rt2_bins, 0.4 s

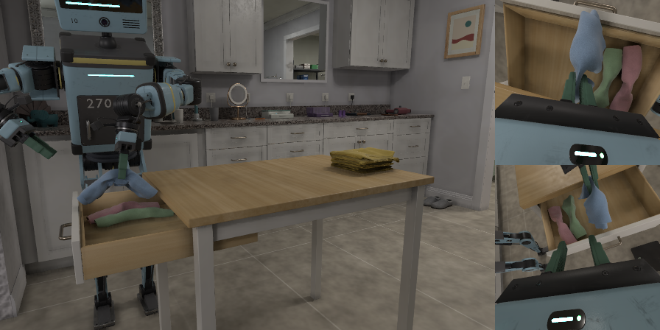R 522 -222 884, 10 71 -69, 99 -13 0, 42. L 613 -42 815, 19 -20 -96, -98 0 -20, 9. Base. Camera 1630 -150 1017, -87 45 -18, 46 89 -1

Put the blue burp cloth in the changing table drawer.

0 128 128 128 128 128 128 158 129 129 113 123 127 126 235 128 128 128
